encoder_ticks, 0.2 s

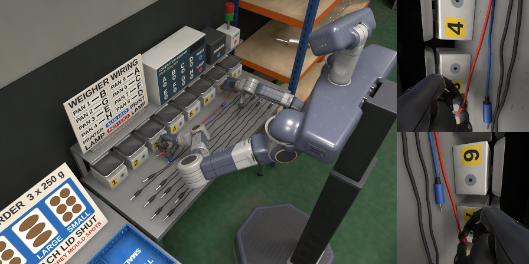R joints 36 21 -47 80 -20 -50 -14, 596 -306 31, 25 -66 -71, 93 36 0, 3, tips 17 34 106, 19 58 107, 6 45 62, -10 42 56, -22 42 51. L joints 38 65 -113 80 5 -65 46, 594 257 32, 23 67 -71, -94 33 0, 3, tips 18 -33 106, 18 -58 107, 6 -45 62, -10 -43 56, -22 -42 50. Torso joints 590. Base. Camera -145 917 1236, 42 -53 -74, -79 -62 -1
2460,2286,1514,2963,1817,1482,1884,3,17,34,106,19,58,107,6,45,62,-10,42,56,-22,42,51,2483,2791,759,2958,2107,1308,2570,3,18,-33,106,18,-58,107,6,-45,62,-10,-43,56,-22,-42,50,590,0,0,2048

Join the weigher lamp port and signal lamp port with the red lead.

2504,2264,1506,3016,1864,1481,1792,0,18,40,103,20,53,105,6,45,62,-10,42,56,-21,41,51,2505,2805,745,3025,2103,1292,2563,0,18,-38,103,19,-53,104,6,-45,62,-10,-43,56,-22,-42,50,589,0,0,2048
